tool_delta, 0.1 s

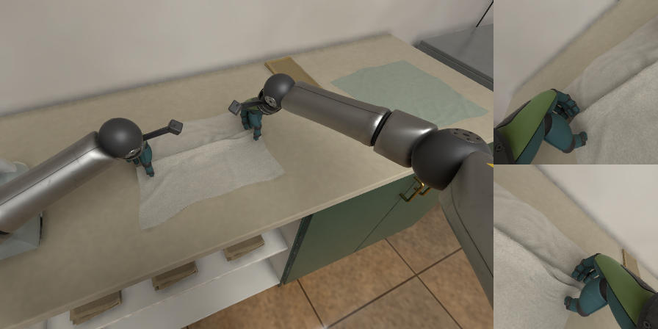R 15 522 569, 0 100 -1, -43 1 90, 41, tips 15 19 124, 21 74 126, 4 75 125, -12 75 122, -28 77 109. L -262 522 434, -1 100 -1, 43 -1 -90, 41, tips 15 -19 124, 21 -75 125, 4 -74 125, -12 -75 122, -28 -77 109. Camera 547, 0 77 64, 100 0 0

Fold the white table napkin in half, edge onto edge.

R500500495500500500499t500500500i500500500m500501500r500500500l500500500 L500500495500500500501t500500500i500500500m500499499r500499499l501500500
